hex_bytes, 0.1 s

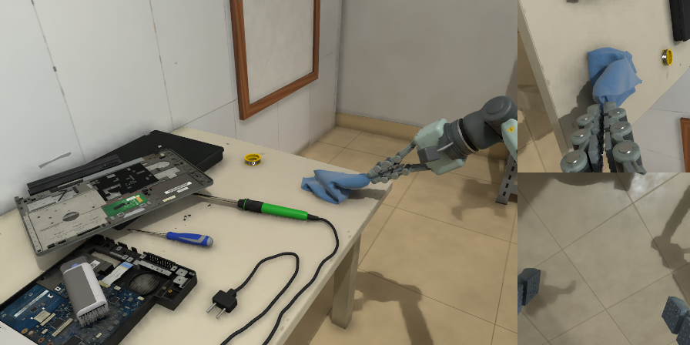R 687 277 830, 0 100 0, -99 0 -17, 116. L 226 401 656, -63 64 44, -52 -77 37, 2. Camera 465, -3 50 86, 100 5 0

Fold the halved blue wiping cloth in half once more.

8008008008008008000007F67F17FB800800800FFB
